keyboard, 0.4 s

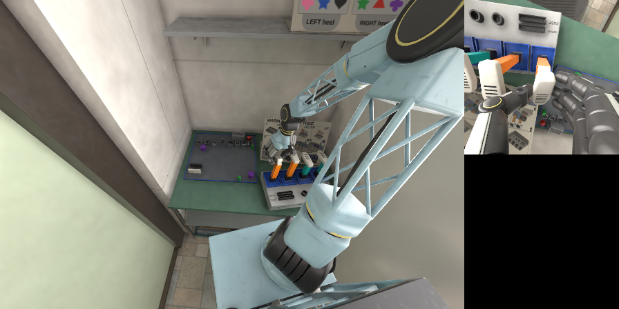R 242 691 561, -3 100 0, -98 -3 -18, 26, tips 0 -26 175, 30 33 178, 0 24 179, -30 33 178. Base. Camera 952, 0 77 64, 100 0 0

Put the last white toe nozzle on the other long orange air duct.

> f4 x14
